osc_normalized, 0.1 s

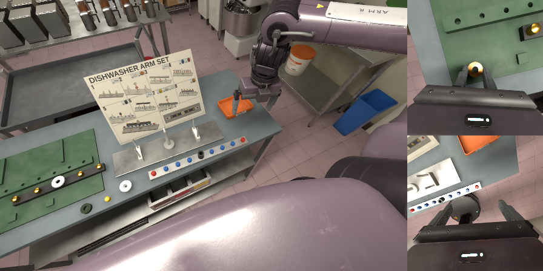R 418 -330 1023, -1 0 -100, -26 -97 0, 110. L 442 682 815, 36 -9 -93, -26 -97 0, 33. Base. Camera 119 -25 1478, 49 -21 -85, -39 -92 0

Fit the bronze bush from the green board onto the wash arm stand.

[0.000, 0.000, 0.000, 0.000, 0.000, 0.000, -1.00, 0.000, -0.004, 0.034, 0.000, 0.000, 0.000, 1.00, 0.000, 0.000, 0.000]
